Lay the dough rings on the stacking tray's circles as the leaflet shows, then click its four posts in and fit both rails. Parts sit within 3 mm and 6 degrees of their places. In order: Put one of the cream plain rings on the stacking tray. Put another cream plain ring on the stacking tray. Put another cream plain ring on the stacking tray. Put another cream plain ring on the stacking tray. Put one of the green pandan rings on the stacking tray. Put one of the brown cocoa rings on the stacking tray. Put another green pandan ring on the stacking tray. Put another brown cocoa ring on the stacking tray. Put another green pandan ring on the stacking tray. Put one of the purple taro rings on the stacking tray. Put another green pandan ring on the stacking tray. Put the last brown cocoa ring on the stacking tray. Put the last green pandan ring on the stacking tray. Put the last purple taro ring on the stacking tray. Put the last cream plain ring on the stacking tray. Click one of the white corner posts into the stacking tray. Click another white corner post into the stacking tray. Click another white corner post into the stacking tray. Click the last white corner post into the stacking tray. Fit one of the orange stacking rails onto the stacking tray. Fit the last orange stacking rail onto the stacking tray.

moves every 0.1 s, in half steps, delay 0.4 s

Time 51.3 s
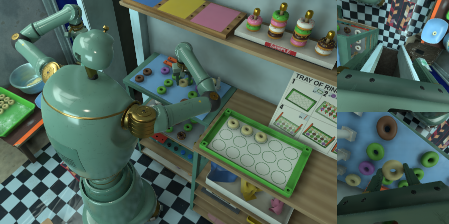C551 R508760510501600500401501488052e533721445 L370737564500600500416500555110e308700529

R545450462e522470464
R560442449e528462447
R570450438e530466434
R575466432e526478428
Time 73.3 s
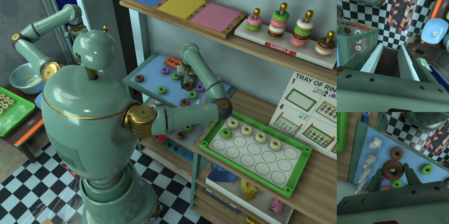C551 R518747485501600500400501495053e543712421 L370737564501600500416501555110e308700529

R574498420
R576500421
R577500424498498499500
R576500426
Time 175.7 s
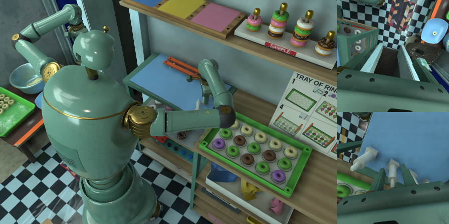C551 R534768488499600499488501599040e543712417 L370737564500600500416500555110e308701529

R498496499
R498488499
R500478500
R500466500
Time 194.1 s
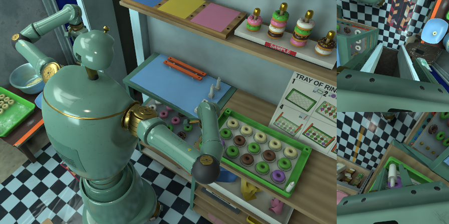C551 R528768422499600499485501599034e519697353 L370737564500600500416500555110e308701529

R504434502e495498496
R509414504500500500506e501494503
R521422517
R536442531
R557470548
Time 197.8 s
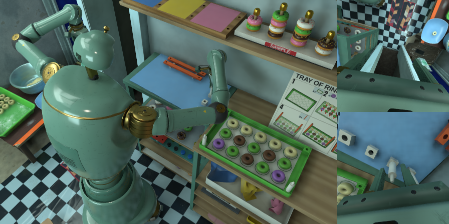C551 R544766500498600499489501599040e539724431 L370737564500600500416500555110e308701529

hold
hold
hold
hold
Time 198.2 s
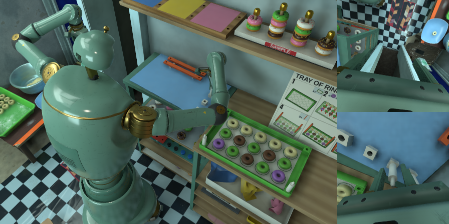C551 R544768500499600499489501599039e539725430 L370737564500600500416500555110e308701529

R500490500
R500478500
R499464497
R497456496
R498458499
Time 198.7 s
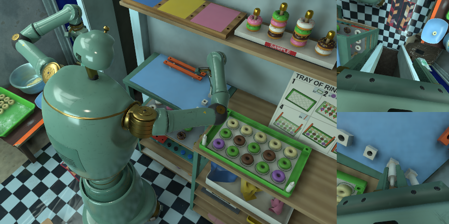C551 R544768500499600499489501599017e539724431 L370737564500600500416500555110e308701529

R500466500
R500480500
hold
hold
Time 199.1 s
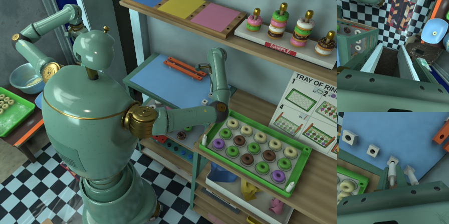C551 R544761500499600499489501599017e540721431 L370737564500600500416500555110e308701529

hold
R506498487e502508487
R514498471500498500500
R527498449
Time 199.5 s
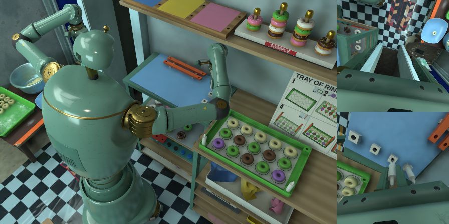C551 R544757500499600499489501599017e540718431 L370737564500600500416500555110e308701529

R537498433500498500500
R545498426500498500500
R548500423500496500500
R548502423
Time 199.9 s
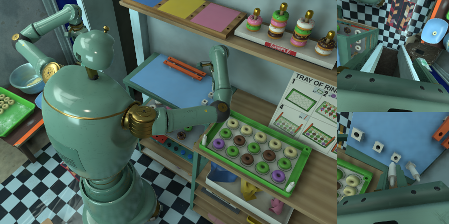C551 R547756494499600499488501599017e541718426 L370737564500600500416501555110e308701529

R544506428500498500500
R531508446
R518508467498498499500e498508477
R510504485
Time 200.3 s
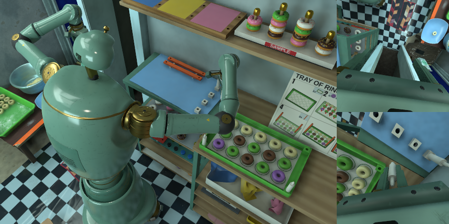C551 R558757478499600500486500599017e543718410 L370737564501600500416501555110e308701529

hold
hold
hold
R498510499
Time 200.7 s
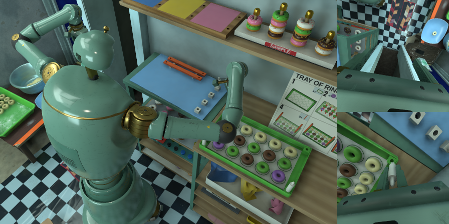C551 R562758470499600499484501599017e543719403 L370737564500600500416501555110e308701529

R497522501
R497524501
R498520499
R498520499
R501518498
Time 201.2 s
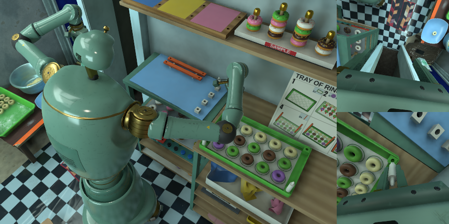C551 R562760470499600499485501599017e543720403 L370737564500600500416500555110e308701529

R501522498
R501524498
R499522497
R499520497500500500500
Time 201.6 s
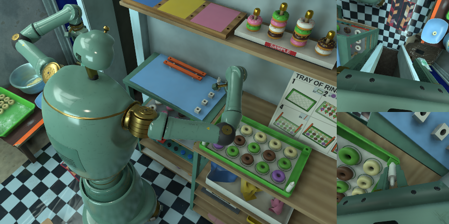C551 R562765470499600499485501599017e542722403 L370737564500600500416500555110e308701529

R499522497
hold
hold
R501514498
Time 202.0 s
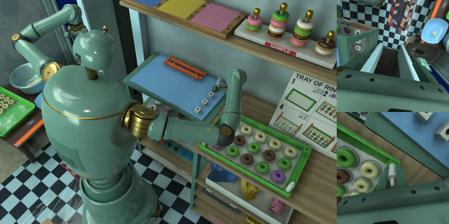C551 R562768470499600499485501599017e542723403 L370737564501600500416501555110e308701529

R501508498
R501500498
R499494497
hold
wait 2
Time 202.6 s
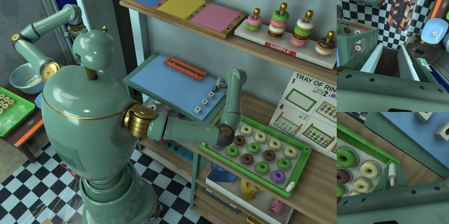C551 R562768470499600499485500599017e542723402 L370737564500600500416500555110e308701529

hold
R500490500
R500488500
hold
hold
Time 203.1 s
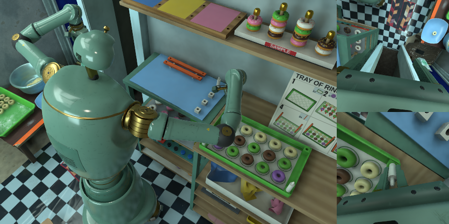C551 R562768470499600499485501599017e542723402 L370737564500600500416500555110e308701529

hold
R498498499
R498500499
R498500499
R498502499
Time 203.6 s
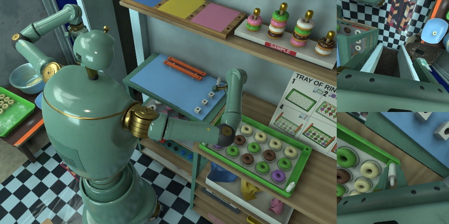C551 R562767470499600500485500599017e542722402 L370737564500600500416500555110e308701529

R498502499
R498504499500500500517
hold
hold
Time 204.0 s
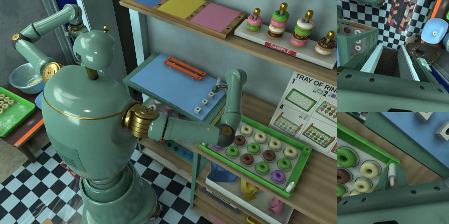C551 R562768470499600499485501599017e542723402 L370737564500600500416500555110e308701529

hold
R501496498
R500482500
R500464500
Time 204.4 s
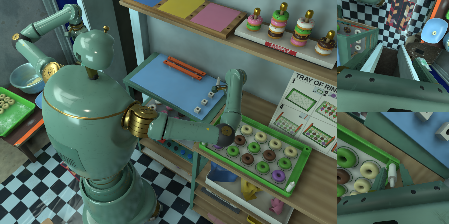C551 R562768470499600499485501599034e542723402 L370737564500600500416500555110e308701529

R498436499
R496414500
R482416509500502500500
R467434522500504500500
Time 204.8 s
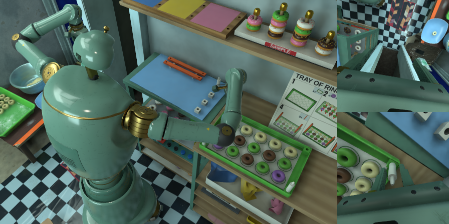C551 R562765470499600499485501599034e543721403 L370737564500600500416500555110e308701529

R447462536499504502500
R429486546499506502500
R426506548500508500500e499504539
R429518546500506500500e497512543
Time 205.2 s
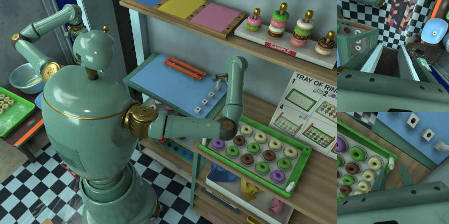C551 R559748472499600500486500599034e544713406 L370737564500600500416500555110e308701529

R444520537500504500500e497512534
R461516526500504500500
R479508512
hold
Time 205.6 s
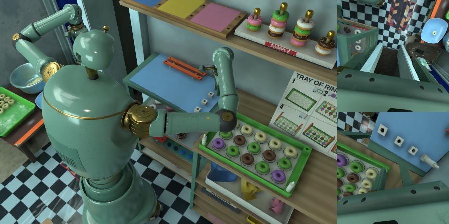C551 R543748483499600499491501600034e544713414 L370737564500600500416500555110e308701529

R500500500
R500500500
hold
hold
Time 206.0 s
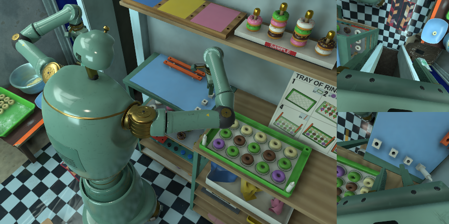C551 R538750486499600499493501600034e543714418 L370737564500600500416500555110e308701529

B501496503
B504484510
B508469520
B512458527
B513455528
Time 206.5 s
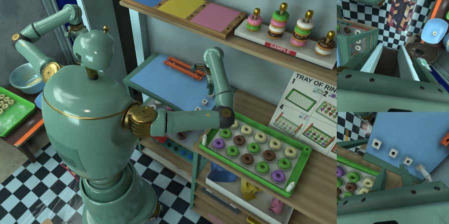C551 R538750486499600499493501600034e544714418 L370737564500600500416500555110e309701529

B510461525
B507473518
hold
R497498501500500500500
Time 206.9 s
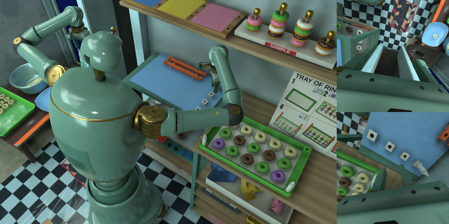C551 R548750490499600499486501599034e560714423 L376737557500600500413500549110e317701517

R496498500
hold
hold
hold
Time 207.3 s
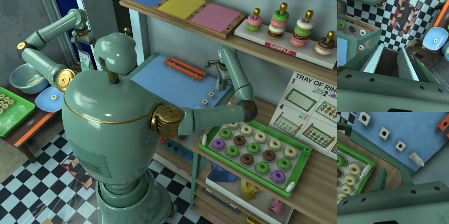C551 R554751493499600499482501598034e566714426 L379737552500600500411500546110e321701512

hold
hold
hold
R501500516502500496506
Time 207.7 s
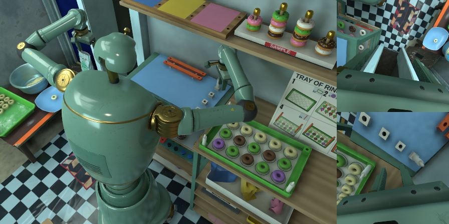C551 R554751493499600499482501598034e566714426 L379737553500600500411500546110e321701512

R501500538502498492500
R501500567502496486500
R500502582505496480500
R499506571504498482500
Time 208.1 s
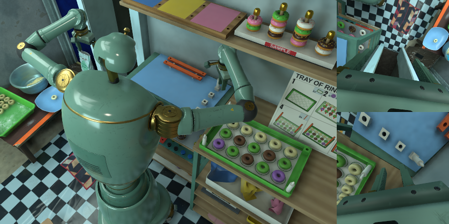C551 R554751495500600499482501598040e566714427 L379737552500600500411500546110e321701512

R499508548503498488500
R499504524503498493500
R501502507502500496500
R500500500
